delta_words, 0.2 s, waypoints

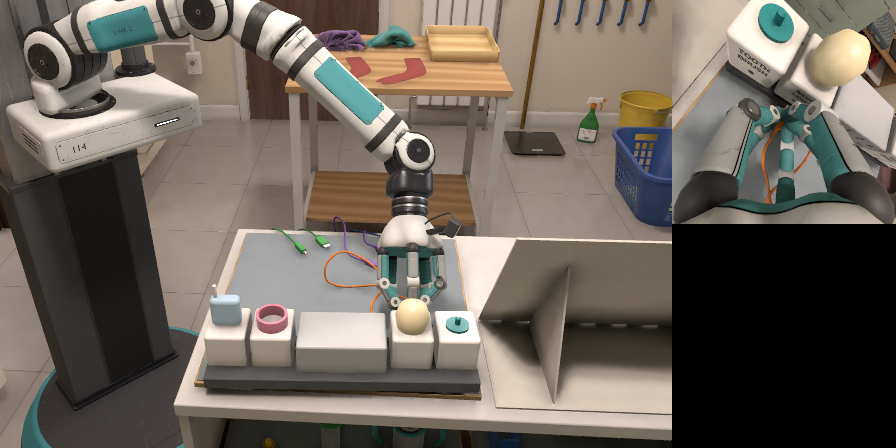R 114 648 785, -2 73 -69, -94 21 25, 8, tips 0 -12 144, 9 -4 143, 6 8 142, -4 14 145, -12 -9 145. Base. Camera 1560, 0 53 85, 100 0 0

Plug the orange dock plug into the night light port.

R left 2 up 1 near 4 tipaway 0 close 8t500504498i493503496m496495496r503487493l510508493 B500500500
